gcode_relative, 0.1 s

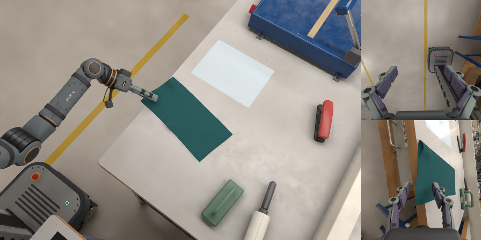R 653 -318 5, 37 -71 -59, -15 -68 72, 56. L 402 338 219, 0 0 -100, 0 -100 0, 106. Camera 279 -712 975, 34 23 -91, 59 -81 1

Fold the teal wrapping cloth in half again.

T1 G91 G1 X-0.4 Y-1.5 Z3.0 A0.0 B-0.2 C0.0 S46.9
